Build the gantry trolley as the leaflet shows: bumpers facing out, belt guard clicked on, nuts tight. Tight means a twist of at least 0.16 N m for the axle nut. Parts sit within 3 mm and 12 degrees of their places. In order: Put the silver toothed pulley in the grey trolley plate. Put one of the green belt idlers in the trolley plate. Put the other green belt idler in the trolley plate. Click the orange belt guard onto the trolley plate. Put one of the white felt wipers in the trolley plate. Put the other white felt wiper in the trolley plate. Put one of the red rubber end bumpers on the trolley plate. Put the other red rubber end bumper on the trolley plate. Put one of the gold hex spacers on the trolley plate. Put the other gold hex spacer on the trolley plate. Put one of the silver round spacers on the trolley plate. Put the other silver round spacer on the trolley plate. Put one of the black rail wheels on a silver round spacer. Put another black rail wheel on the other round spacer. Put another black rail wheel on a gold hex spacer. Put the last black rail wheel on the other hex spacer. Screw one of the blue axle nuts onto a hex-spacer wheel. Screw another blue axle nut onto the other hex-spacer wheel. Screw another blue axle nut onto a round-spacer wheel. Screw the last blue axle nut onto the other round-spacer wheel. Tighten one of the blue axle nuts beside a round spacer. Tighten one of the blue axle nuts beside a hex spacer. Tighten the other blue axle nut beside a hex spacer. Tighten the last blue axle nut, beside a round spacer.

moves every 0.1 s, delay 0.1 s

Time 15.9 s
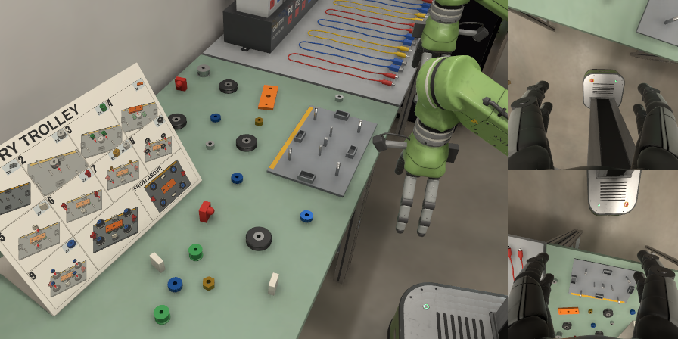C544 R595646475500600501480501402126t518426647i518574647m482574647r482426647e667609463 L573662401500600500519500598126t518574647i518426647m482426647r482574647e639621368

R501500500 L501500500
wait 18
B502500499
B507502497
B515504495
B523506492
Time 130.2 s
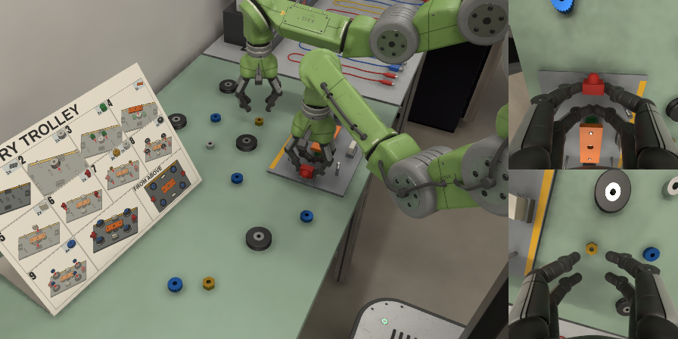C544 R503682504501600500400501499036t518474647i518526646m482526646r482474646e573615471 L533686450500600500409501541024t518519646i518479646m482494642r482506642e570633383

R504508500500505500500 Lt500501500i500499500m500499500r500501500
R504511500500504500500 Lt500501500i500499500m500499500r500501500
R503515500 Lt500502500i500499500m500498500r500502500
R502517499t500503500i500498500m500498500r500502500 Lt500502500i500498500m500498500r500502500
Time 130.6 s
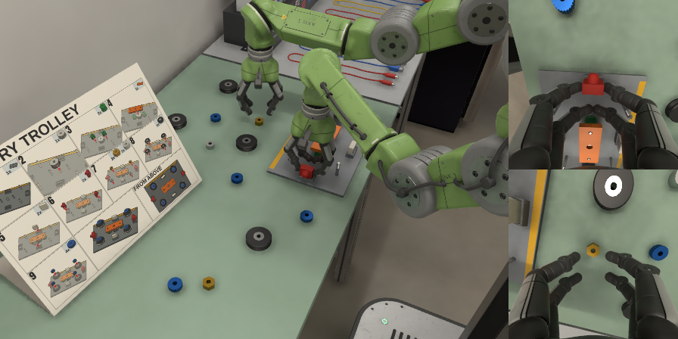C544 R505687505501600500400501505036t518474647i518526646m482526646r482474646e574617471 L533686450501600500408501540028t518521647i518477647m482493642r482508642e570633383

R501514498t500509500i500492500m500492500r500508500 Lt500506500i500495500m500492501r500509501
R501509499501500501500t500512500i500488500m500489500r500511500 L501497499t500507500i500492500m500484503r500516503
R501504499t500508500i500489500m500489500r500512500 L500487498t500505500i500494500m500483504r500516504
Rt500505500i500495500m500496500r500505500 L496477493500499500500i500498500m500487503r500513503
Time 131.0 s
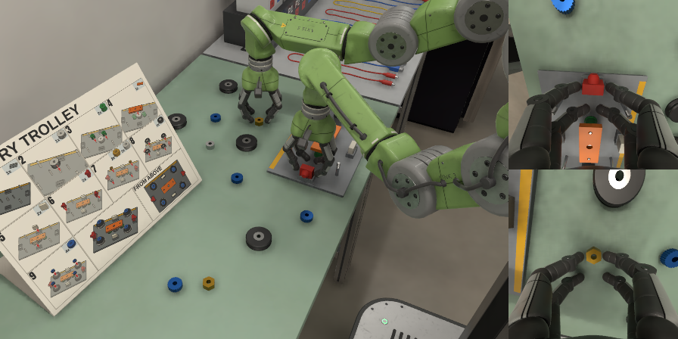C544 R505692505501600500400501505022t518482647i518520646m482520646r482480646e574617471 L533686450501600500409501540038t518527647i518473647m482486643r482515643e570632383

Rt500500499i500501499m500496500r500504500 L483476477500498500500m500492502
Rt500506498i500493497m500496498r500504498 L469481461500496500500t500497500i500503500m500499501r500501501
Rt500509497i500486495m500490496r500510496 L461491451499492500500i500504500m500504500r500497500
Rt500513496i500480493m500486494r500514494 L459499447499489500500t500494499i500509498m500510498r500490498
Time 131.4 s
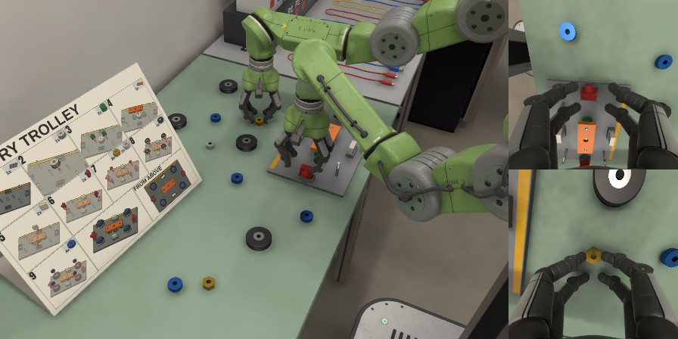C544 R505692505500600500400500505018t518484647i518518646m482513645r482488646e574617471 L524676438500600501407500536040t518527647i518471647m482473647r482527646e568631377

Rt500513495i500482493 L460501446499487500500t500499500i500502500m500502500r500499500
R501499499 L460500446499487500500t500501500m500497500r500502500
R503489499 L459500445499487500500r500505501
R506477499500499500500 L458499444499486500500
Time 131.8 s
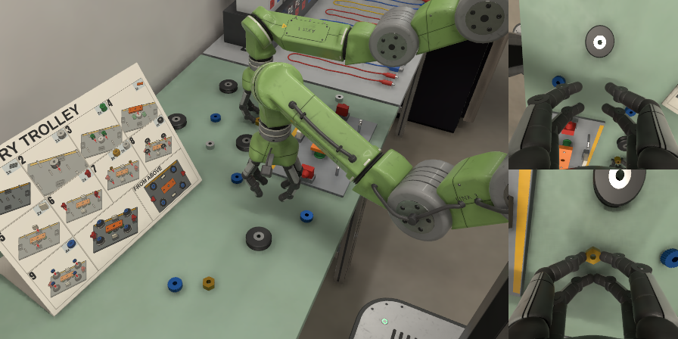C544 R505692505501600500400501505016t518484647i518516646m482506643r482494643e574618471 L506676416501600500402501518034t518525646i518475646m482476646r482524646e565631370

R513470499500494500500 L458499443499486501500
R520471498500486500500 L460500444499487501500
R527478498500473500500 L463504447499489501500
R531486498500463499500 L467508453499491501500
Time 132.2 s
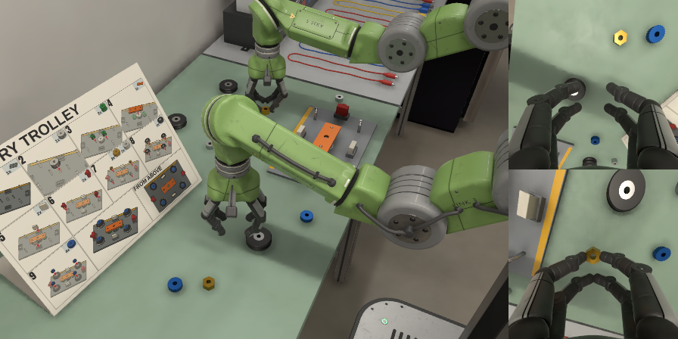C544 R511680504499600501401499490016t518484647i518516646m482506643r482494643e582621469 L488677392501600500400501498036t518526646i518475647m482474646r482526646e557630366

R535493499500458499500 L476508468
R537497499500457499500e526503492 L486506482499498501500e492500498
R538500499500457498500 L494503492
R537501500500458499500
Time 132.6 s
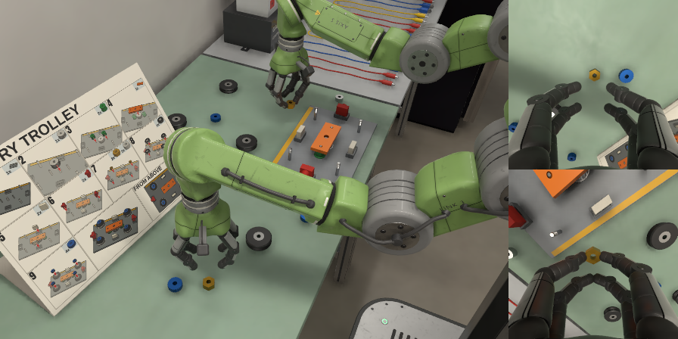C544 R525678503499600501425500434016t518484647i518516646m482506643r482494643e595624465 L478680380501600500400501492036t518526646i518475647m482474646r482526646e553629364

R532502500500465499500
R525503500500475499500 L501500500
R513502500500487499500 L501503500
R504501500 L500506500
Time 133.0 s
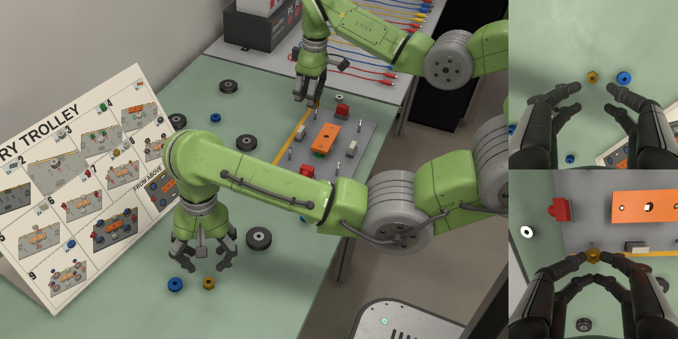C544 R537679503499600501461500408016t518484647i518516646m482506643r482494643e603625462 L478680380500600499400500492036t518526646i518475647m482474646r482526646e553630364

R501500500500499499500 L501505499
L501503499
L502501499
hold
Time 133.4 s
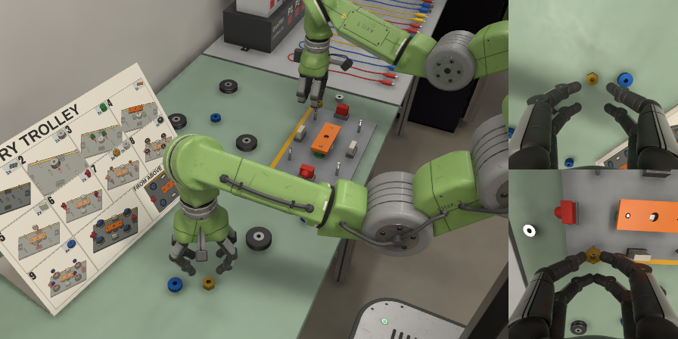C544 R537679503500600501463501407016t518484647i518516646m482506643r482494643e602625462 L478682380501600499400501492036t518526646i518475647m482474646r482526646e553630364

hold
hold
hold
hold
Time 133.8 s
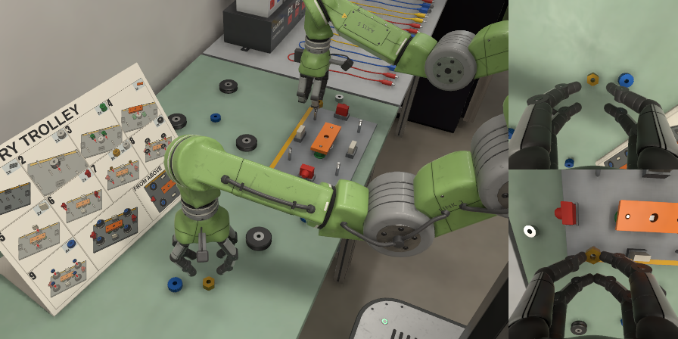C544 R537679503500600501463501407016t518484647i518516646m482506643r482494643e602625462 L479682380500600499400500492036t518526646i518475647m482474646r482526646e553630364

R500500500 L501500501
hold
R501500500
hold
hold
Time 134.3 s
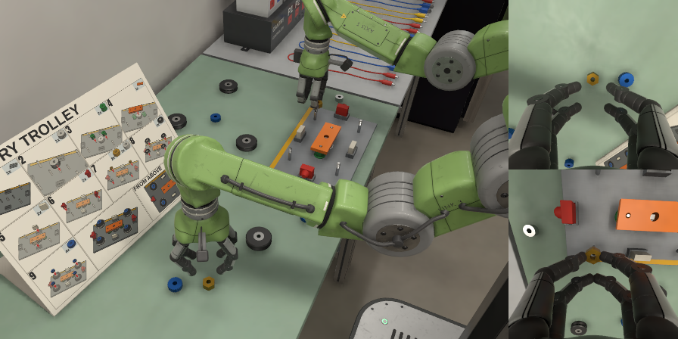C544 R537679504500600501463501407016t518484647i518516646m482506643r482494643e602625462 L479683380500600499400500492036t518526646i518475647m482474646r482526646e553630364

L500499500
R500499499
R499499499
R499500499
R500502499
